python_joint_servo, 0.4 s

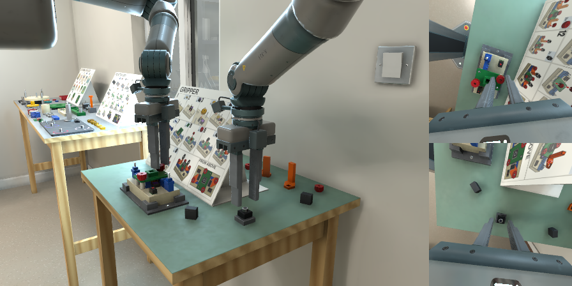R joints 75 50 -117 118 -120 62 -14, 446 -269 60, 0 0 -100, 100 4 0, 40. L joints 85 5 -128 120 -117 60 -120, 366 -2 86, 0 0 -100, 90 44 0, 30. Torso joints 918. Base. Camera -1 -801 367, 55 80 -25, 83 -56 0
right.servo_j([1.312, 0.864, -2.048, 2.060, -2.087, 1.086, -0.245])
right.gripper.move(0.040)
left.servo_j([1.481, 0.092, -2.236, 2.095, -2.035, 1.055, -2.098])
left.gripper.move(0.030)
torso.move(0.918)
base.move(0.000, 0.000, 0.000)

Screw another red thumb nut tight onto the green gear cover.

right.servo_j([1.314, 0.866, -2.047, 2.063, -2.085, 1.088, -0.246])
left.servo_j([1.327, 0.192, -2.059, 2.101, -2.080, 1.256, -1.189])
torso.move(0.917)
